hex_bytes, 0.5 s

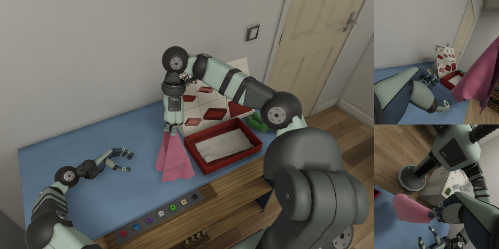R -42 531 530, -21 92 31, 12 35 -93, 0, tips 8 46 101, 17 36 103, 4 59 105, -11 46 102. L -205 717 528, 92 39 1, -1 5 -100, 47, tips 13 -10 104, 17 -69 105, 3 -70 105, -11 -69 102. Base. Camera 911, 0 71 71, 100 0 0

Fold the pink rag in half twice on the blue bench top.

8038027FE800800800FFF8008008008008008008008008008008008008A1A0C9F29768E170BA508038158007FF81E7FE8018327FE801821800800800800
